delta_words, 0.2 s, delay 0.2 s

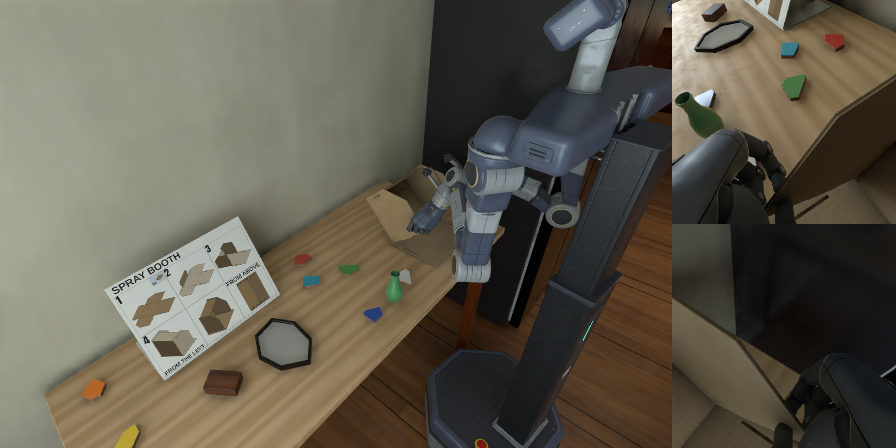R 397 831 1244, -40 92 6, 55 19 81, 0, tips 18 37 105, 20 52 104, 6 45 63, -10 43 57, -22 42 52. L 235 827 1070, -7 92 39, 79 -19 59, 0, tips 18 -38 105, 21 -54 104, 7 -44 63, -10 -43 56, -22 -41 51. Base. Camera 946, -4 59 81, 100 7 0

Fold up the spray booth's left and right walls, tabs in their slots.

R right 27 down 46 near 27 tipaway 3 tipleft 3t502516491i502490494m500500500r500500499l500500499 L right 30 down 47 near 26 tipaway 3 cw 1 tipleft 3t502486492i500511495m500499499r500500500l500500501 B500500500
